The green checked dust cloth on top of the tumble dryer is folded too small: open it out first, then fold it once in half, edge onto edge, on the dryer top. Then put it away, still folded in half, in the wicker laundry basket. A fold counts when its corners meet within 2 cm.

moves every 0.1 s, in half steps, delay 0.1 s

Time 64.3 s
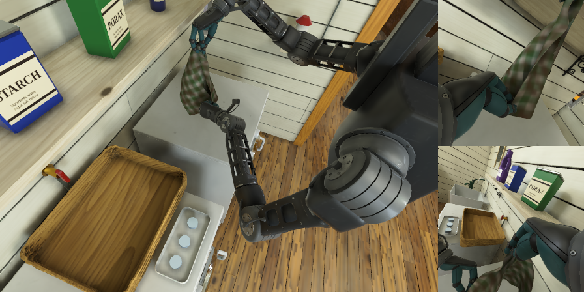C553 R503612444491596474416479450000t506551620i521547624m505565626r488550621e603613463 L513669437512547588599500486000t514459624i521452625m502450625r488453622e552658304

hold
hold
hold
R500506518505496505500 L487490493488498508500
R498512536510490510500 L475480484478498516500
R498514547511486515500 L465474482475498521500
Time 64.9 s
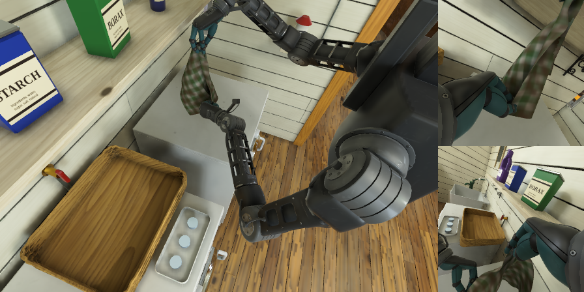C553 R503613446490597476417478448000t506551620i521547624m505565626r488550621e604613463 L511668436510551585599503487000t514459624i521452625m502450625r488453622e549657304

R498514547511486515500 L465476482473498521500
R500518547512486513500 L467474483473496521500e459482508
R500520545512486513500 L467472485473496521500
R498524545509486514500 L465468484475496521500
R501528543509486514500 L465464484473498521500
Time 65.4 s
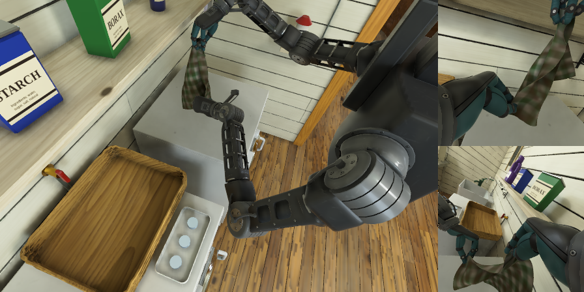C553 R502617458480597484428474436000t506552620i521547624m505565626r488550621e605613464 L502662431497571571598518487000t514460624i521453625m502450625r488453622e539653306

R503532544512486513500 L466460486473498521500
R501534543512486513500 L466456488473496521500
R501536541511486515500 L465456490475496519500e463472521
R500534539511486515500 L467458493475498519500
R499534534511486515500 L466460495473498521500
